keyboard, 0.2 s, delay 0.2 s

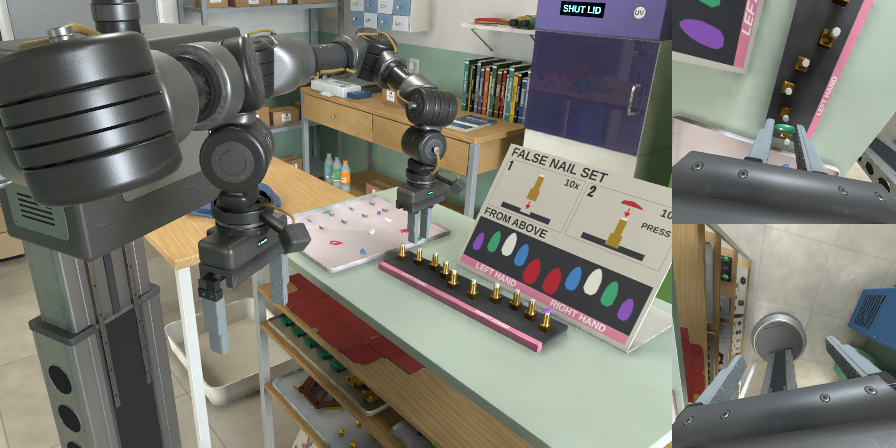R -106 392 612, 0 100 0, -49 0 -87, 110. L 181 554 1196, 0 100 0, -73 0 -68, 28. Base. Camera 1489, 0 40 92, 100 1 0

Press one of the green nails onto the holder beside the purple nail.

L> d36 s44 e1 x6
